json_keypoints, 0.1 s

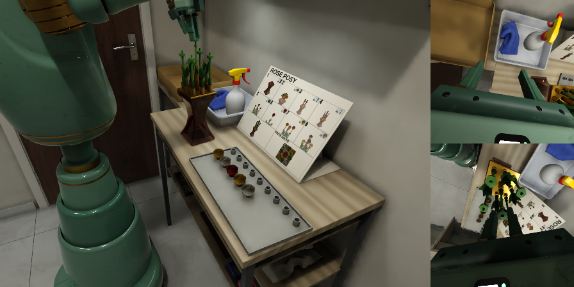R 449 -26 1203, 9 -13 -99, 82 57 0, 20. L 566 261 1162, 38 -4 -93, -12 -99 0, 70. Base. Camera -7 -906 1393, 45 72 -53, 85 -52 1
{"right": {"points": [437.8, -10.5, 1321.8, 432.4, -37.7, 1203.4, 465.5, -14.9, 1203.4]}, "left": {"points": [520.6, 266.7, 1272.8, 560.5, 216.6, 1161.7, 571.1, 306.2, 1161.8]}, "base": [0.0, 0.0, 0.000]}

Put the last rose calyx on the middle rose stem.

{"right": {"points": [438.0, -10.3, 1318.2, 440.9, -31.8, 1199.7, 457.4, -20.5, 1199.8]}, "left": {"points": [520.5, 266.8, 1272.8, 560.4, 216.6, 1161.7, 571.0, 306.3, 1161.7]}}
